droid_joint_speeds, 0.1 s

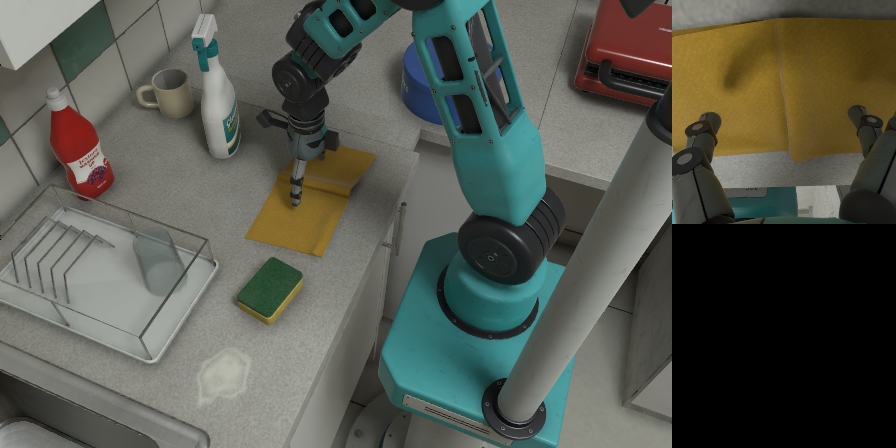R joints 14 23 128 0 30 75, 374 -90 40, 0 0 -100, 2 -100 0, 100, tips 0 -58 122, 19 86 109, 0 57 123, -19 86 109. Camera 47 579 833, 24 -58 -78, -92 -39 0

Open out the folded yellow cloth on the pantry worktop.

[0.00, 0.17, 0.04, 0.00, -0.21, 0.01, 0.05, 0.000, 0.000, 0.000, 0.000, 0.000, 0.000, 0.000, 0.000, 0.000, 0.000, 0.000, 0.000]
